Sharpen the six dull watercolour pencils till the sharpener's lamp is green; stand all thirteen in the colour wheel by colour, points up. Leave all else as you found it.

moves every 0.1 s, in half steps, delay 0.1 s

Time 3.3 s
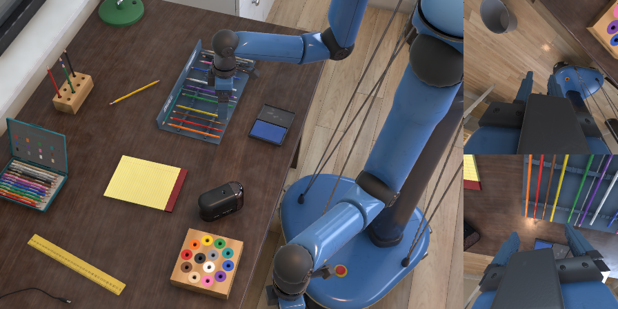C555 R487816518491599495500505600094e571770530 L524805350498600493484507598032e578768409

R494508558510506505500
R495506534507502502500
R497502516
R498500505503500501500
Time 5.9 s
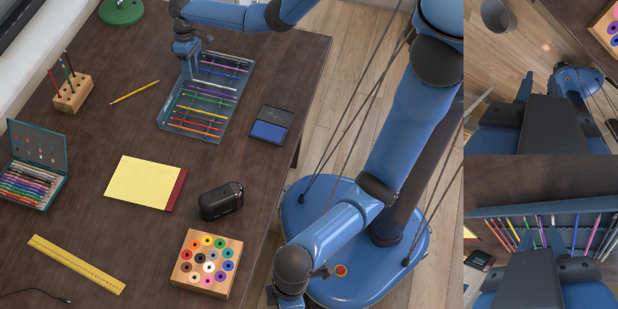C555 R461828555508595471532526591036e531758545 L524805349498600493484507598032e578768409

hold
R500498500
hold
hold
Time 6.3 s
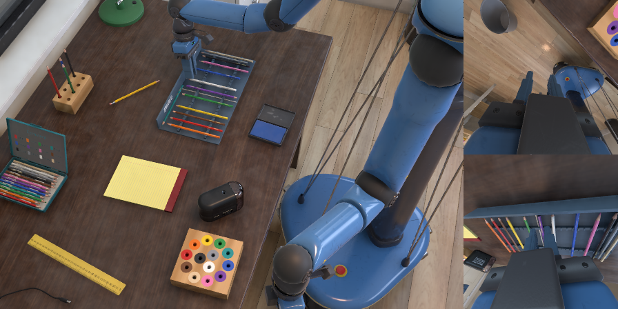C555 R461828555508595471532526591016e531758545 L524805349498600493484507598032e578768409

hold
R502502499
R501512497
R500524494
R498536490
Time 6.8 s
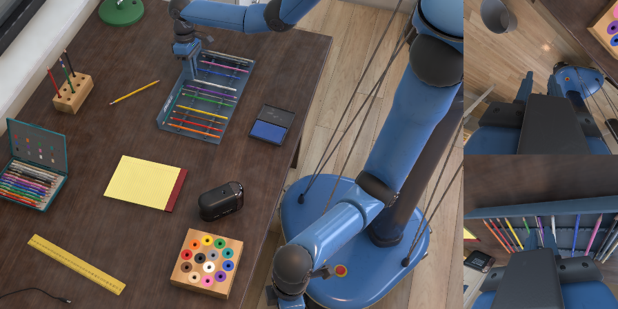C555 R462831554508595471532526591016e530758545 L524805349498600493484507598032e578768409

R497544486
R496536489
R497524492500502500500
R499510498
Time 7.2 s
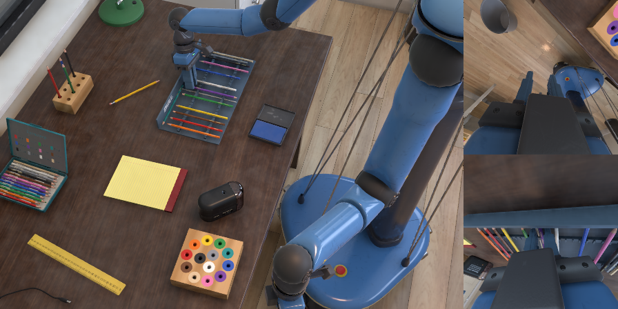C555 R461839552508595470532526591016e528756545 L524805349498600493484507598032e578768409

R500502500500500500500
R500500500
R500500500500500500484
hold
hold
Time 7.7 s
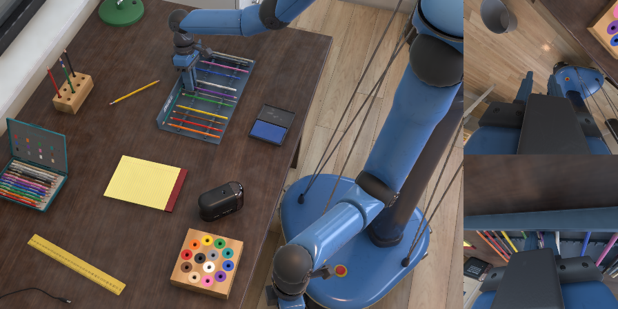C555 R461839552508595470532526591016e527756545 L524805349498600493484507598032e578768409

hold
hold
hold
hold
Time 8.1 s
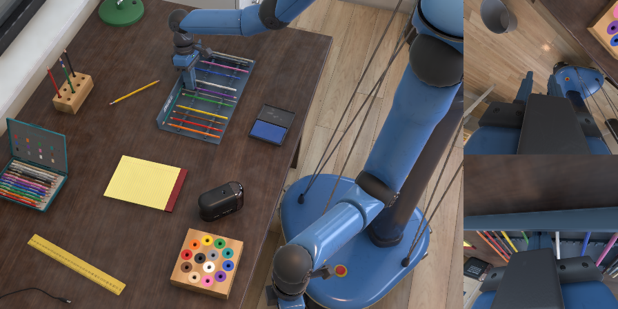C555 R461839552508595470532526591005e527756545 L524805349498600493484507598032e578768409

hold
R501488502 L496498506500504500500
R501470504 L490498512499508503500
R501446502498498501500 L480496520496516508500
R500428489496492500500 L472492529495522510500
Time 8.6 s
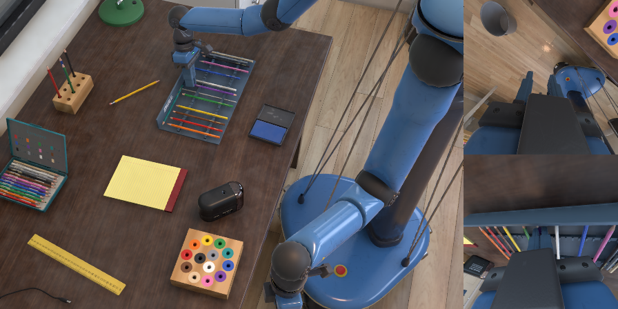C555 R461833552507595470532526591005e530757545 L521804352495600492490508599032e579768410

R498432449487480500500 L461488540495530515500
R491444407481466501500 L454486549494538517500
R489454383477458500500 L447486558492542520500
R490456376474456503500 L444486563491544522500
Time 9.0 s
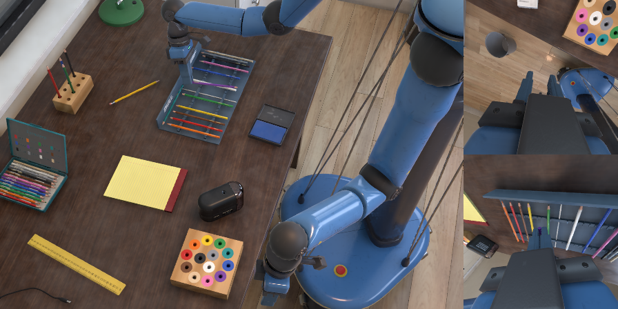C555 R459820535515591461511537592005e528757540 L512801363480598490516513598032e582769415

R496458374472456506500 L444486563491544522500
R501456376472458510500 L448484562491544522500
R504456377471458513500 L451482563490542525500
R506456378471458515500 L451482565490542525500
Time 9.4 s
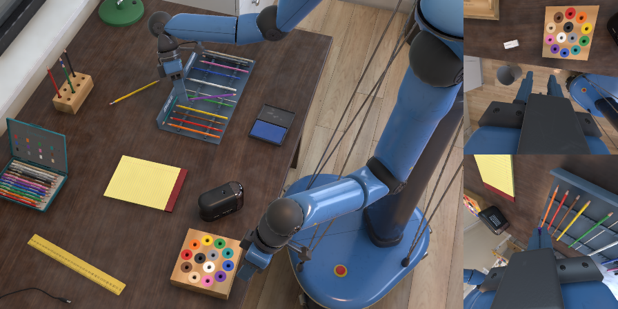C555 R459811508523584450479554581005e525756533 L500798377461592493543525586032e587770420

R509452379470458517500 L452482567488542526500
R510448383468460523500 L452480567488542526500
R513446384465462526500 L455478570488540526500
R515444386464464528500 L456476572489540528500
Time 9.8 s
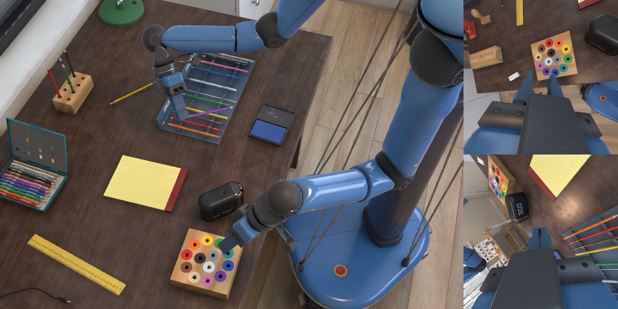C555 R462798479527574438444564552005e525756525 L488793394441581501563545563032e592770423

R519444391463468533500 L459476573489540528500
R520442392458472537500 L459474573487540528500
R522438398457474539500 L463476573486538526500
R527436405456478542500 L469480571487534524500
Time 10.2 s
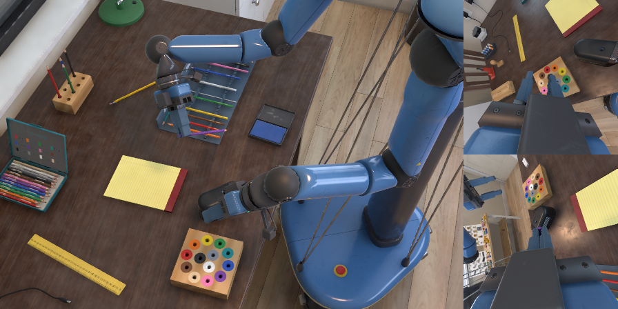C555 R465787458523562425421557523005e529758520 L481789408429570512567561541032e595770424

R533436415453482545500 L477484558489530521500
R539438426452484548500 L482488545491524516500
R549448441452486548500 L488492530493516511500
R560460454451488546500 L492494518496508508500
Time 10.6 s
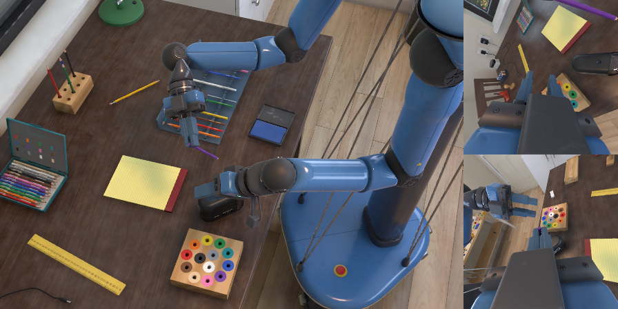C555 R474774442516540410404528496005e540763519 L476786418424562520565572524032e596770424

R567480469456488537500 L496496508500504504500
R568498483464490530500
R553508493475492520500
R533510498487494511500
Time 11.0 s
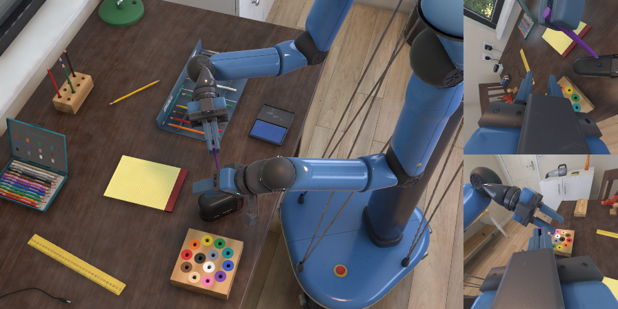C555 R488772437516519403401502484005e553767522 L476786419423561521564573523032e596770424

R516506498495496504500
hold
R500502500
hold
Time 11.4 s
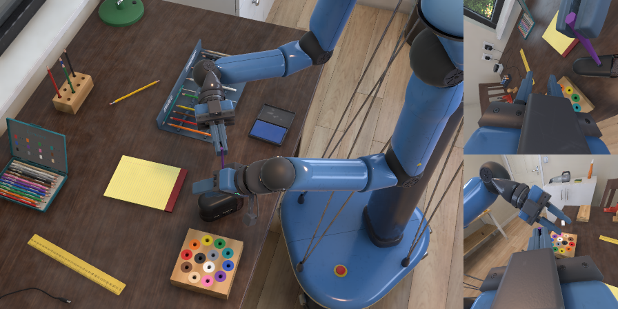C555 R490773437517517403402500482005e554768522 L476786419423561521564573523032e596770425

hold
hold
hold
R498510501
R497522503
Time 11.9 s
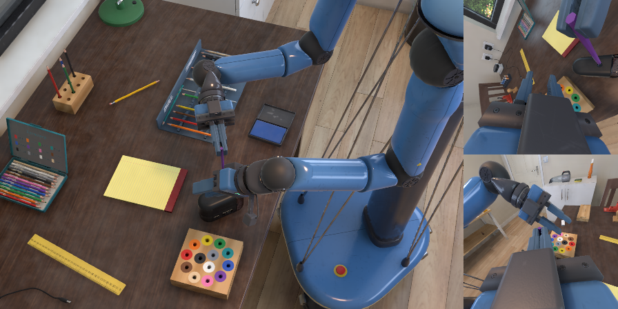C555 R490774437517517403402500482005e554768522 L476786419423561521564573523032e596770425

R497530503
R497538503
R499540503
R500538500
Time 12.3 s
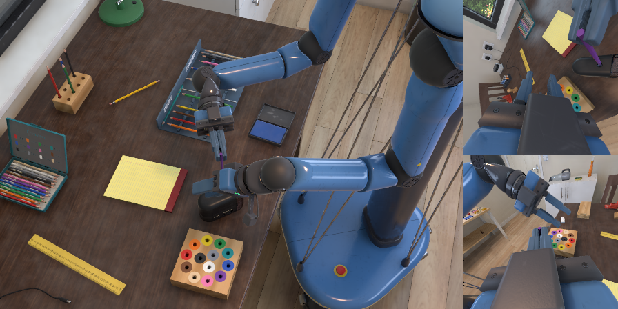C555 R489782438517517403402500482005e554768523 L476786419423561521564573523032e596770425

R502536499
R502532499
R500526500
R500518500
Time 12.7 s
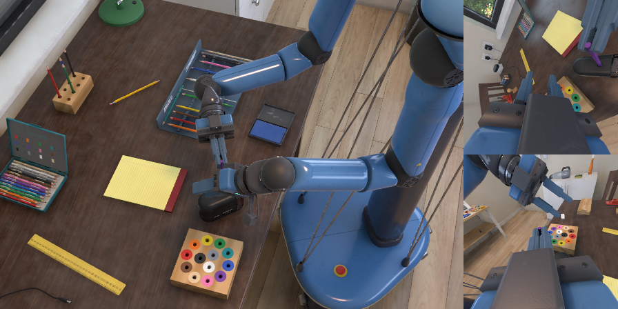C555 R489789438517517403402500482005e553767522 L476786419423561521564573523032e596770425

hold
hold
hold
hold
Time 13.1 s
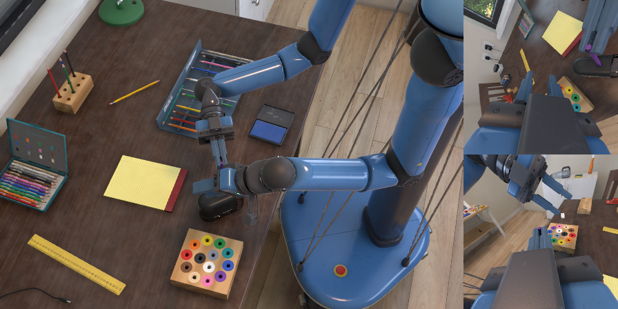C555 R489789438517516403402500482005e553767522 L476786419423561521564573523032e596770424

hold
hold
hold
hold
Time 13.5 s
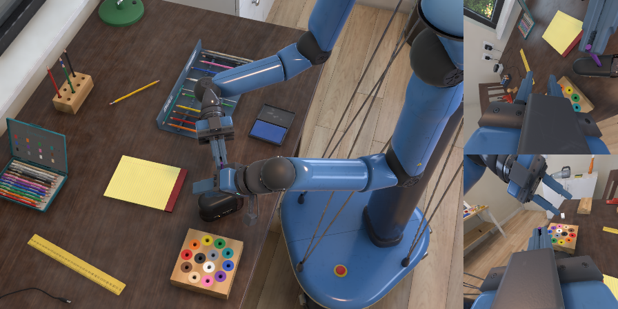C555 R489789438517516403402500482005e553767522 L476786419423561521564573523032e596770424

hold
hold
hold
hold
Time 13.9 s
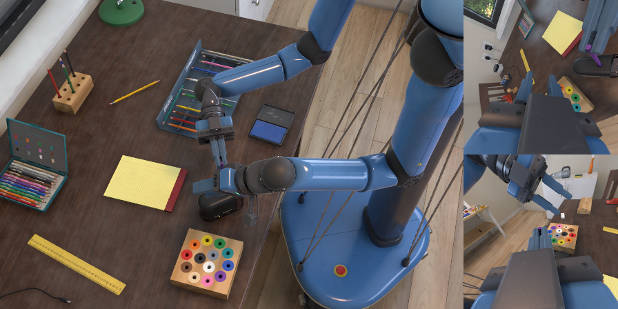C555 R489789438517516403402500482005e553767522 L476786419423561521564573523032e596770425

hold
hold
hold
hold
